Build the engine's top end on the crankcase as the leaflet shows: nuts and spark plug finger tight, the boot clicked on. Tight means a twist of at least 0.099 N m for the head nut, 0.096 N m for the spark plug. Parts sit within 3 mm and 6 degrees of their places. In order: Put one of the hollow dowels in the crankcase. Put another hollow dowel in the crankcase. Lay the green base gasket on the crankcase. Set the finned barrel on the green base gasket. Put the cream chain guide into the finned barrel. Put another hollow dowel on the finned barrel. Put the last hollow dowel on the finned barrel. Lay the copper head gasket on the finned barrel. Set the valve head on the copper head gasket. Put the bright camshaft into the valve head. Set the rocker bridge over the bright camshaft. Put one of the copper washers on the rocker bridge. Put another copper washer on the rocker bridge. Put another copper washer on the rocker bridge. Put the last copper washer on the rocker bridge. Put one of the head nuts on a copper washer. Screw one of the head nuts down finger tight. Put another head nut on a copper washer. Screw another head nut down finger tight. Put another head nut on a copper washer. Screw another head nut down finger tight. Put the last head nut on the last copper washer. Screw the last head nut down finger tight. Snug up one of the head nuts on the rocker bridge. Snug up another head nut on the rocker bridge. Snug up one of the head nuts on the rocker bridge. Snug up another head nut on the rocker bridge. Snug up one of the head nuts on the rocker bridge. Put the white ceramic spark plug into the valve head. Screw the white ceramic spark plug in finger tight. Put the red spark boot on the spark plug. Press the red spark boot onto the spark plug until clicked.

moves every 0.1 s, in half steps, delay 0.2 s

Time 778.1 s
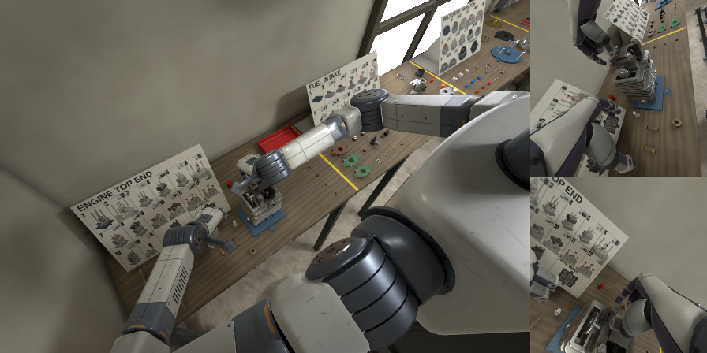C558 R480682357500600501440500580013t515527625i515567625m506544573r490539565l478539559e566629381 L456697321500600500478500403082t515502624i524405625m506405625r490460566l478461559e448612225

R501500501497392500500e540444553
R501500501497392500500e522434543
R500500503499402501500e504434530
R498500504499416501500
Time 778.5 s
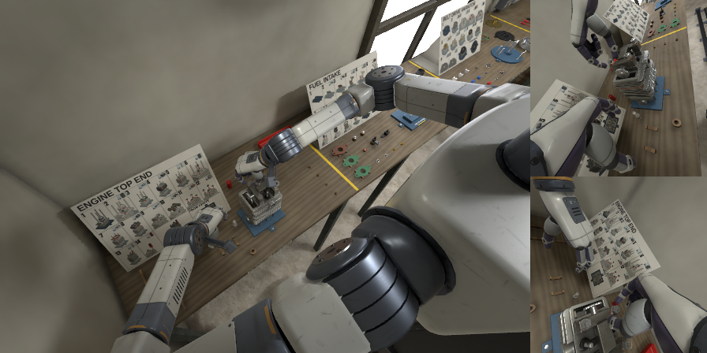C558 R481682357501600501402501521013t515527625i515567625m507544574r490540566l479539560e576619393 L456697321500600500478500403082t515502624i524405625m506405625r490460566l478461559e448612225

R497500503499426501500
R497498500499428501500
R497498500499428501500
R497498500499428501500e486548474
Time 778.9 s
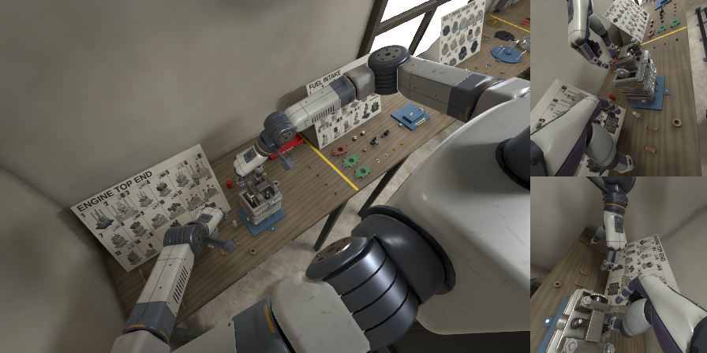C558 R481683357501600501407501464013t515527625i515567625m506544574r490540566l479539560e575609397 L456697321499600500478500403082t515502624i524405625m506405625r490460566l478461559e448612225

R499500499500420500500e473554463
R500502500500406500500e449538452
R500502500500394500500e422512442
R500502500500390500500e405496427
